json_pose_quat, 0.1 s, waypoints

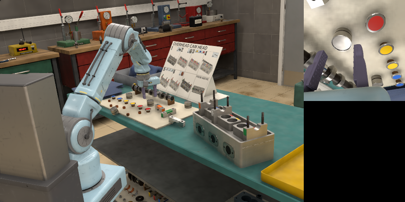R 665 12 64, 0 0 -100, -68 74 0, 47. Base. Camera -688 -627 535, 87 39 -32, 38 -92 -9
{"arm": {"position": [0.665, 0.012, 0.064], "rotation": [0.001, 0.363, -0.932, 0.002], "gripper": 0.047}, "base": [0.000, 0.000, 0.000]}

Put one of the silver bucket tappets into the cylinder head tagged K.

{"arm": {"position": [0.666, 0.010, 0.040], "rotation": [-0.002, 0.363, -0.932, 0.000]}}
